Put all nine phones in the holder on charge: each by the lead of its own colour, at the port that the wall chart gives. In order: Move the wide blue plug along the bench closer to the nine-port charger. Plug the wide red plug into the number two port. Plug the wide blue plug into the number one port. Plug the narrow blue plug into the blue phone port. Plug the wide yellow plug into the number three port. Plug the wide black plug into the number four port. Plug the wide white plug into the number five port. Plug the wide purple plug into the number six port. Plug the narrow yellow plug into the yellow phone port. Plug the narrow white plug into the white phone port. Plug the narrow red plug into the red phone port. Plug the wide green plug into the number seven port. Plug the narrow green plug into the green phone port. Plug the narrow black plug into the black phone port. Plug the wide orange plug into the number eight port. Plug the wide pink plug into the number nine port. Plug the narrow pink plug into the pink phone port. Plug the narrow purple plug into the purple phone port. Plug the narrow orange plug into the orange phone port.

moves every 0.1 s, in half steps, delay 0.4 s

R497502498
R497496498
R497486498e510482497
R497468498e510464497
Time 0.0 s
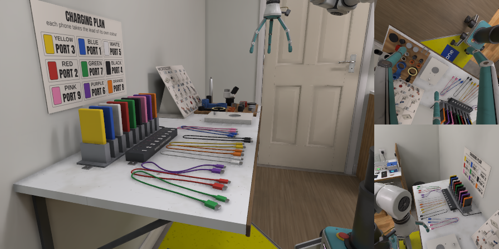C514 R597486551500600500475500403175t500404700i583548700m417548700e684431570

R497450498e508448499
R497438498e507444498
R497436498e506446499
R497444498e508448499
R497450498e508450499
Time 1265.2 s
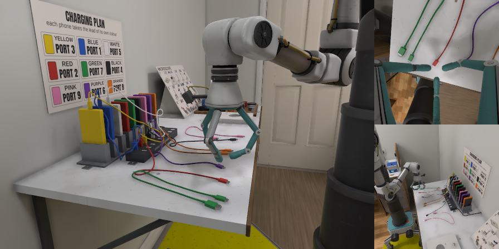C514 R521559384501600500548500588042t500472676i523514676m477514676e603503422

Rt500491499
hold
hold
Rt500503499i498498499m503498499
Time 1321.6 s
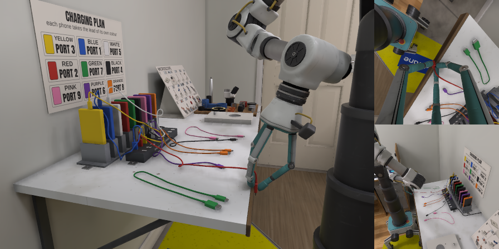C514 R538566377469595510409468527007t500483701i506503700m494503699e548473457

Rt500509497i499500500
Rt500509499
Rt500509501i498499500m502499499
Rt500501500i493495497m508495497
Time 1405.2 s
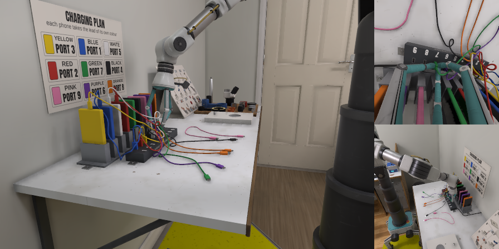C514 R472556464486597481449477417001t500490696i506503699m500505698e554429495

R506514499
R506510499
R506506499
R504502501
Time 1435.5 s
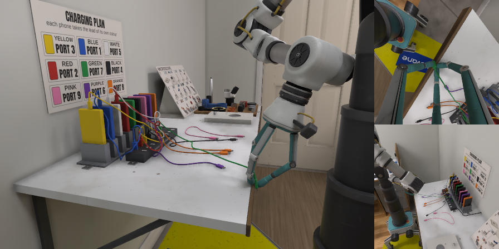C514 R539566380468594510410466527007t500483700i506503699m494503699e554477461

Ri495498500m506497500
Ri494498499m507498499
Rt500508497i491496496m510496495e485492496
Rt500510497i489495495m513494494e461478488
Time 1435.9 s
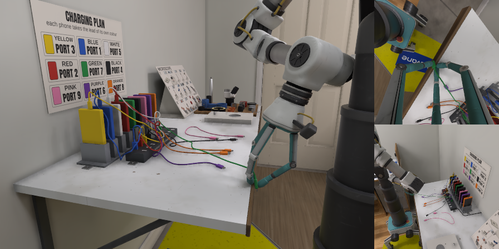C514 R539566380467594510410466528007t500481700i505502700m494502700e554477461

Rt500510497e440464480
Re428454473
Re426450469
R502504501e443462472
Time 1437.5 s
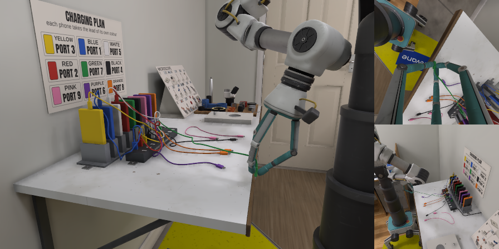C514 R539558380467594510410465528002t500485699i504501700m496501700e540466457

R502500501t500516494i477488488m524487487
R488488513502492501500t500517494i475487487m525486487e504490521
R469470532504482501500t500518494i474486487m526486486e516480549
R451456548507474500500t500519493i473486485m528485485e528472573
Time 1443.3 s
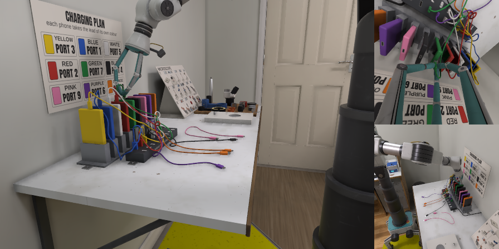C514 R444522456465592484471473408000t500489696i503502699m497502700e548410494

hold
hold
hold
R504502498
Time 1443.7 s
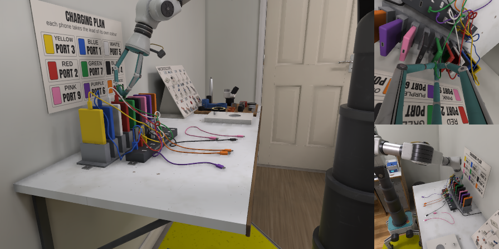C514 R444522456465592484471474408000t500489696i503502699m497502700e548411494

R504504498
R506508499
R504508501
hold
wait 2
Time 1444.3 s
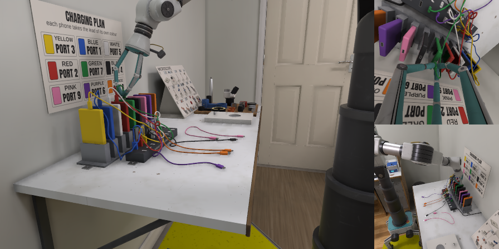C514 R444522456465592484471474408000t500489696i503502699m497502700e548411494

hold
hold
R503508502500496497500
R502510504498490493500
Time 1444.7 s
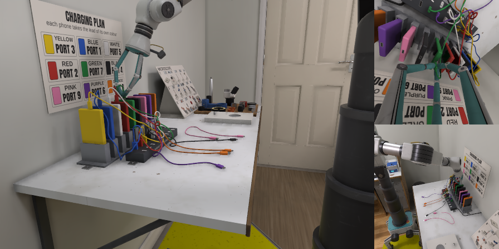C514 R444523456465592484471474408000t500490696i503502700m497502700e548411494

R502510504496488492500t500533485
R502512504495490494500
R506512505497500500500
R510514503500508507500m548471464e503500502
R513514500504514511500e508500506
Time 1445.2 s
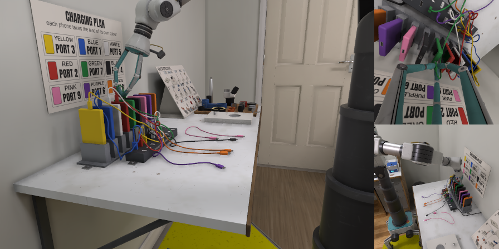C514 R444523456468593482474473407000t500490695i503502700m497503700e546411493

R512510497507518510500e505500504
R511510496506516505500
R505510496504512498500
R504510501500504493500
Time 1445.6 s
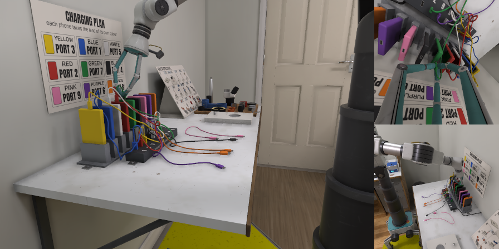C514 R444523457465592483473472408000t500491695i503503700m497503700e547411494

R503510502498494493500
R505510504496490495500
R506510505497490498500
hold
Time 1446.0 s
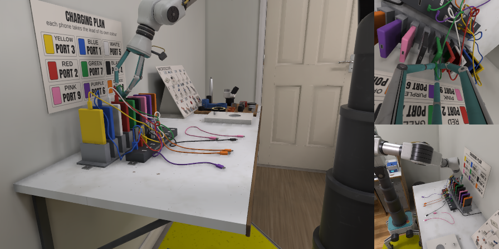C514 R444523456462592488467475409000t500491695i503503700m497503700e547410494

R508510503498498499500
hold
hold
hold
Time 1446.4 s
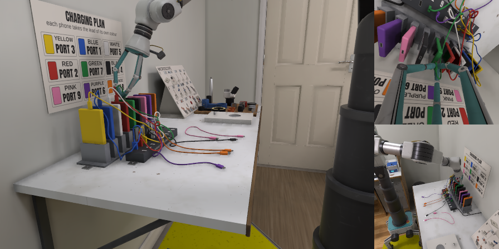C514 R444523456465592485471474408000t500491695i503503700m497503700e546410493

R506506502
R506502502
R506498502
R504496501
R504496501
hold
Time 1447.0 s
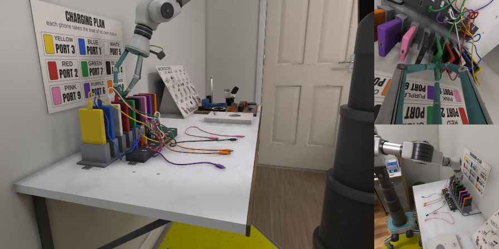C514 R444523456465592484471474408000t500491695i503503700m497503700e546410493

hold
hold
hold
hold
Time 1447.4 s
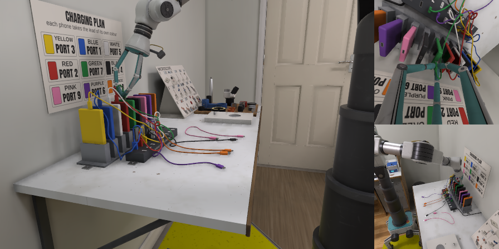C514 R444522456466593484471474408000t500490695i503503700m497503700e547409493

hold
hold
R506502499507496510500e506516505
R508502499516490519500e524526515
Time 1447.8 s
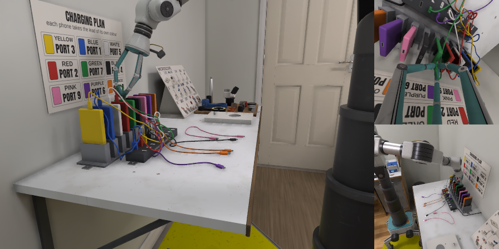C514 R444522456466593484471474408000t500490695i503503700m497503700e547409493

R510506497516490522500
R507504498511492516500
R506506499506496509500
hold
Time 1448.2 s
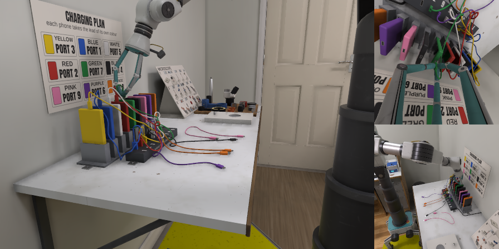C514 R444522456461591488476477406000t500490696i503503700m497503700e549411495

hold
hold
hold
R501502498
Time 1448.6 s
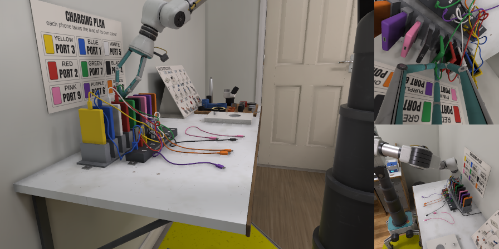C514 R444523456456589490479480404000t500490696i503503700m497503700e552414497

hold
R501504498
R503506500
hold
hold
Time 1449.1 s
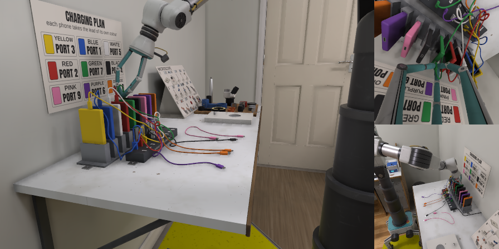C514 R444523456456589490479479404000t500490696i503503700m497503700e552414496

hold
R504502501
hold
R503500502
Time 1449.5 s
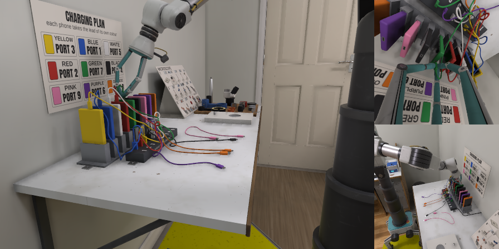C514 R444523456456589490479479404000t500490695i503503700m497503700e551414496

R503500502
hold
hold
hold
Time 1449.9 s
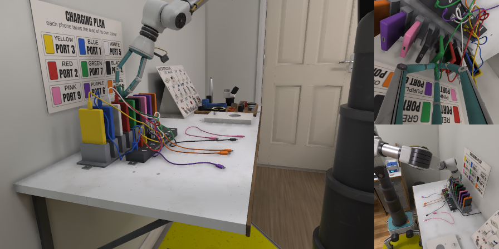C514 R444523456456589490479479404000t500490695i503503700m497503700e552414496

R503504502
R503506502
hold
hold
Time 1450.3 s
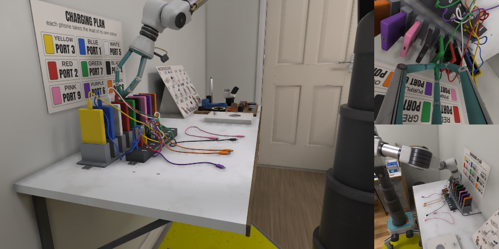C514 R444523456456589490479479404000t500490695i503503700m497503700e552414496

hold
R503502502
hold
R503498502
hold
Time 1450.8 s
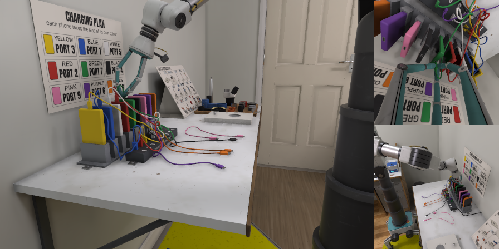C514 R444523456456589490480479404000t500491695i503503700m497503700e552414496

hold
hold
R504502501
hold
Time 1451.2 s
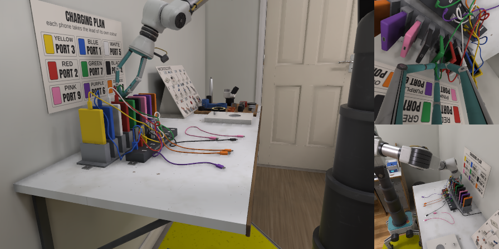C514 R444523456456589490479479404000t500491695i503503700m497503700e552414497

hold
hold
hold
R503500502
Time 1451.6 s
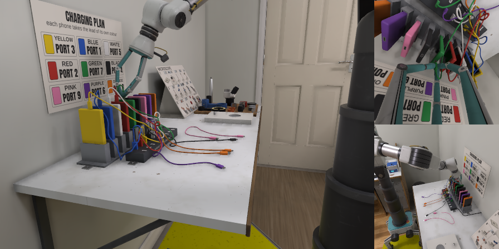C514 R444523456456589490479479404000t500491695i503503700m497503700e552414497

R505500504
hold
hold
hold
hold
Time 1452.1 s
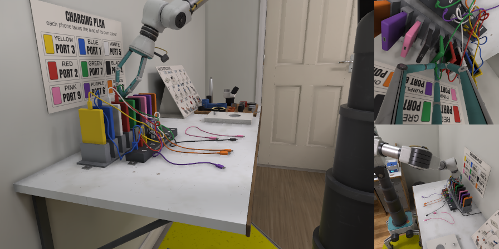C514 R444523456456589490479479404000t500491695i503503700m497503700e552414497

hold
hold
R502502501
R502504501
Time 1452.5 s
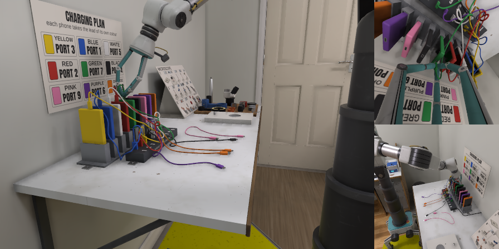C514 R444523457456589490479479404000t500490695i503503700m497503700e552414497

R503506500
R503506500
R504506501
hold
hold
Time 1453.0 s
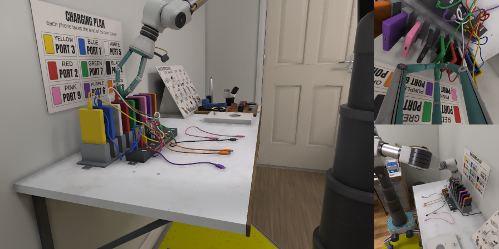C514 R444523457456589490479479404000t500490695i503503700m497503700e552414497

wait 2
R503502500
R503500500
R503498500
R503498500
R503498500
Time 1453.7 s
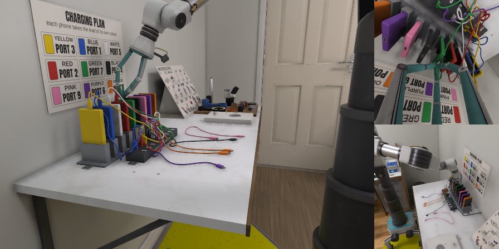C514 R444523457456589490480479404000t500491695i503503700m497503700e552414497

hold
hold
hold
hold
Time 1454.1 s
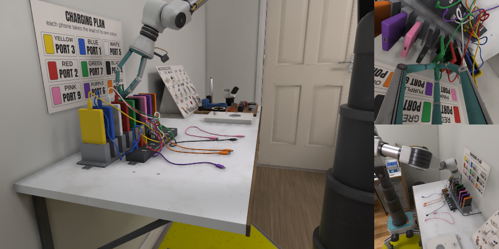C514 R444523457456589490479479404000t500490695i503503700m497503700e552414497

hold
hold
hold
hold
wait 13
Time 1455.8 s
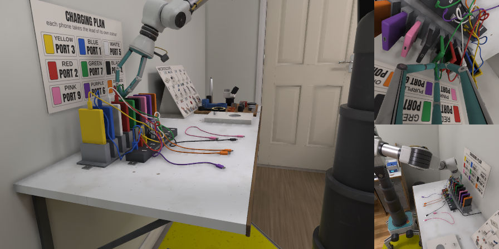C514 R444522456456589490479479404000t500490695i503503700m497503700e552414497

R504500501
R506500499
hold
hold
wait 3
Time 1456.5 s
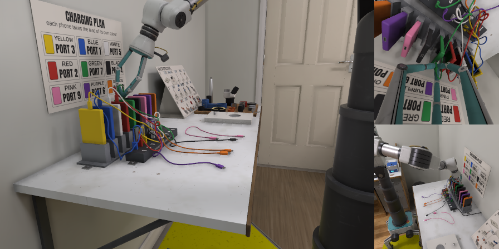C514 R444522456456589490479479404000t500490695i503503700m497503700e552414497

hold
hold
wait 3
R503504500
hold
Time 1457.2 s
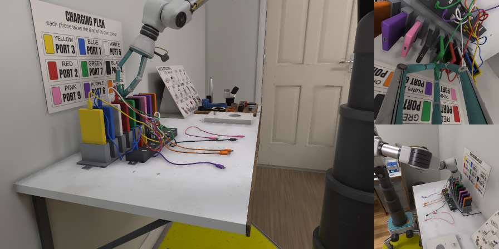C514 R445522456456589490479479404000t500490695i503503700m497503700e552414497

R503506500
R503506500
hold
R504504501
hold
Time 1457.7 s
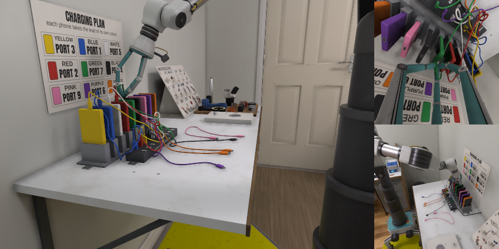C514 R444523456456589490479479404000t500490695i503503700m497503700e552414497

R503504502
hold
R503504502498500499500
R500504503498500493500
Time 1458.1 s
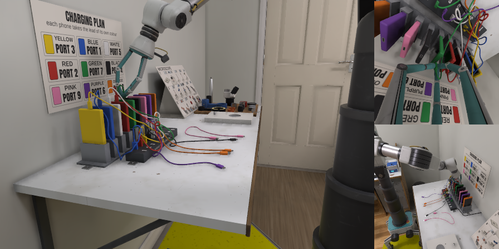C514 R444523456456589490479479404000t500491695i503503700m497503700e552415497

R499506502497500488500
R498506503496500485500
R496506502496500482500
R496506505494500481500
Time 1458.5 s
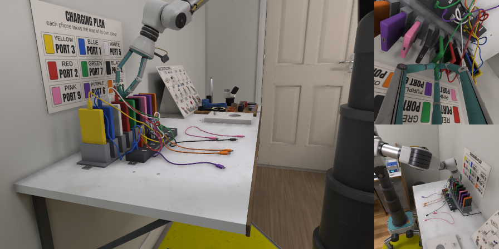C514 R444523456457590490479479405000t500491695i503503700m497503700e551414496

R496506502494500481500e455492466
R499506502495500486500
R503506500
hold
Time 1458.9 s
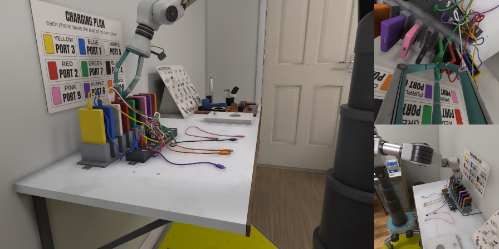C514 R444523456465593487477479405000t500491695i503503700m497503700e546411493

hold
hold
hold
hold
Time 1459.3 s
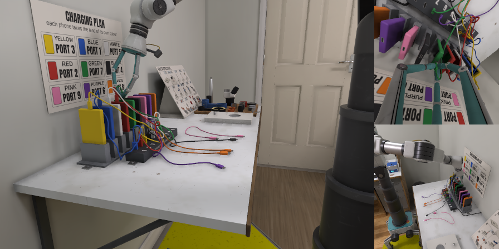C514 R444523456471594485476478405000t500491695i503503700m497503700e543410491

R504506501
hold
R504508501
R506512502
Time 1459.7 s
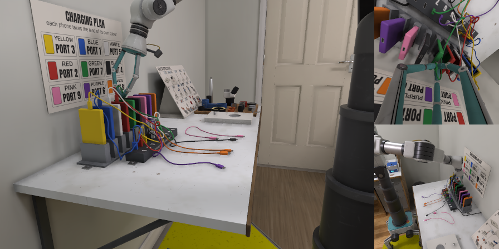C514 R444523456471595485476478405000t500491695i503503700m497503700e543410491

R506514502
R506514502
hold
hold
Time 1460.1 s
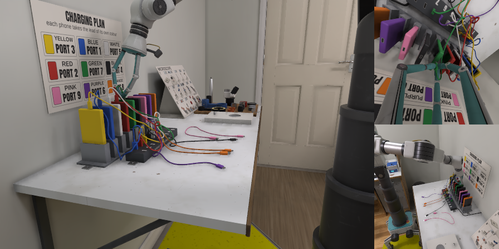C514 R444524456471594486476478405000t500492695i503503700m497503700e543410491

R504510501
R504506501
hold
R502504501
hold
R500504503
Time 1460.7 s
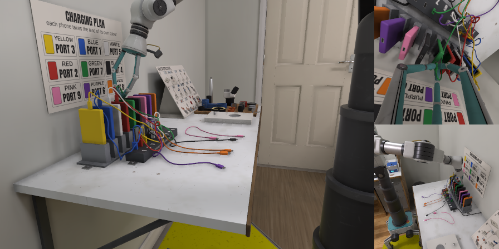C514 R444524456471595486476478405000t500492694i503504700m497503700e543410491

hold
R502506501
hold
hold
